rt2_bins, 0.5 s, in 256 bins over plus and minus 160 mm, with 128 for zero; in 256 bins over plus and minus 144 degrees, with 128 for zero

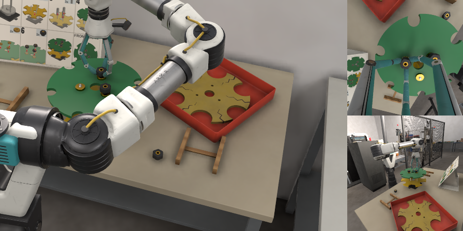R 526 -100 198, 0 1 -100, -96 28 0, 25, tips 0 -18 198, 19 7 199, -13 12 198. Base. Camera -632 -439 1140, 73 6 -68, 14 -99 7

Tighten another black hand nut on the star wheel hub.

0 128 127 128 128 128 128 234 127 103 138 167 137 146 103 155 144 128 128 128
